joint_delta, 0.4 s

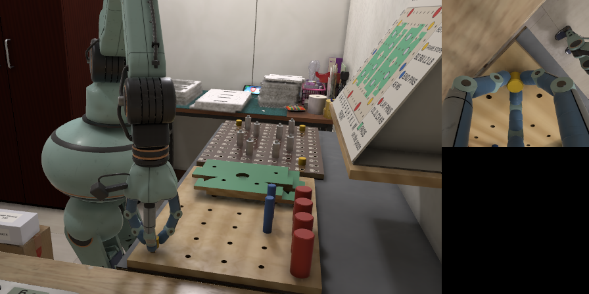R joints 59 42 95 5 41 -168, 275 -466 923, 0 0 -100, -26 97 0, 15, tips 0 -16 145, 13 8 145, -13 8 145. Torso joints 320. Base. Camera 500 -1054 1311, -17 93 -32, 98 19 3

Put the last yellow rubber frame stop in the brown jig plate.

R487439548498513515506t500527483i468481473m532481473
